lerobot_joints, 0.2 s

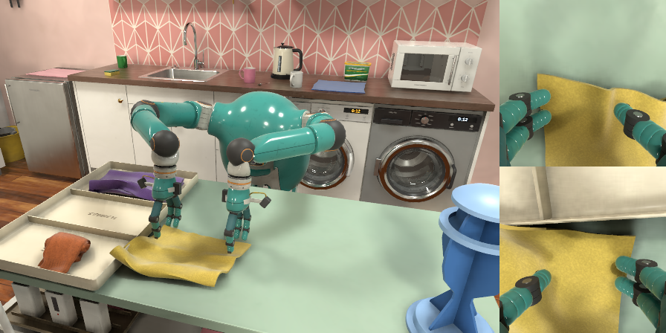R joints 135 46 -91 65 -80 81 47, 681 -99 840, 18 0 -98, -98 0 -18, 64, tips 0 -41 145, 12 41 146, -12 40 147. L joints 134 47 -89 64 -81 83 46, 684 109 843, 18 0 -98, 98 -1 18, 63, tips 0 40 146, 12 -40 147, -12 -40 147. Torso joints 280. Base. Camera 1433 367 1408, -88 -26 -41, -29 96 1
{"right_j1.pos": 135.3, "right_j2.pos": 46.4, "right_j3.pos": -91.4, "right_j4.pos": 65.0, "right_j5.pos": -79.6, "right_j6.pos": 81.1, "right_j7.pos": 47.1, "right_grip.pos": 51, "right_thumb_x.pos": 0.0, "right_thumb_y.pos": -40.5, "right_thumb_z.pos": 145.4, "right_index_x.pos": 11.5, "right_index_y.pos": 40.6, "right_index_z.pos": 146.2, "right_middle_x.pos": -11.5, "right_middle_y.pos": 40.5, "right_middle_z.pos": 146.6, "left_j1.pos": 133.8, "left_j2.pos": 47.2, "left_j3.pos": -88.5, "left_j4.pos": 64.4, "left_j5.pos": -81.5, "left_j6.pos": 82.8, "left_j7.pos": 45.6, "left_grip.pos": 50, "left_thumb_x.pos": 0.0, "left_thumb_y.pos": 40.4, "left_thumb_z.pos": 145.6, "left_index_x.pos": 11.5, "left_index_y.pos": -40.1, "left_index_z.pos": 146.8, "left_middle_x.pos": -11.5, "left_middle_y.pos": -40.1, "left_middle_z.pos": 146.8, "t1.pos": 280.0, "forward.pos": 0.0, "left.pos": 0.0, "turn_left.pos": 0.0}

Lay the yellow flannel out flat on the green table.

{"right_j1.pos": 135.2, "right_j2.pos": 46.0, "right_j3.pos": -91.3, "right_j4.pos": 64.4, "right_j5.pos": -79.0, "right_j6.pos": 82.1, "right_j7.pos": 46.7, "right_grip.pos": 51, "right_thumb_x.pos": 0.0, "right_thumb_y.pos": -40.8, "right_thumb_z.pos": 145.4, "right_index_x.pos": 11.5, "right_index_y.pos": 40.1, "right_index_z.pos": 146.2, "right_middle_x.pos": -11.5, "right_middle_y.pos": 40.2, "right_middle_z.pos": 146.7, "left_j1.pos": 133.7, "left_j2.pos": 47.2, "left_j3.pos": -88.4, "left_j4.pos": 64.3, "left_j5.pos": -81.1, "left_j6.pos": 83.3, "left_j7.pos": 45.4, "left_grip.pos": 51, "left_thumb_x.pos": 0.0, "left_thumb_y.pos": 40.6, "left_thumb_z.pos": 145.6, "left_index_x.pos": 11.5, "left_index_y.pos": -40.0, "left_index_z.pos": 146.9, "left_middle_x.pos": -11.5, "left_middle_y.pos": -40.8, "left_middle_z.pos": 146.3, "t1.pos": 280.0, "forward.pos": -0.1, "left.pos": -0.1, "turn_left.pos": 0.0}
